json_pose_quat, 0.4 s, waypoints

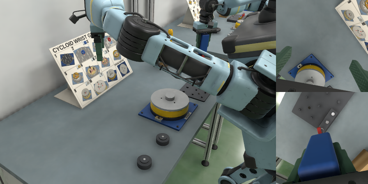R 397 -355 191, 0 -1 -100, 67 74 0, 42. L 618 188 302, 0 0 -100, 60 -80 0, 110. Base. Camera 12 855 688, 46 -70 -54, -84 -54 0
{"right": {"position": [0.397, -0.355, 0.191], "rotation": [0.003, 0.361, 0.932, -0.003], "gripper": 0.042}, "left": {"position": [0.618, 0.188, 0.302], "rotation": [0.002, 0.949, 0.315, -0.001], "gripper": 0.110}, "base": [0.000, 0.000, 0.000]}

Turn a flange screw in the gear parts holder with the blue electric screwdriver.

{"right": {"rotation": [0.004, 0.217, 0.976, -0.003], "gripper": 0.032}}
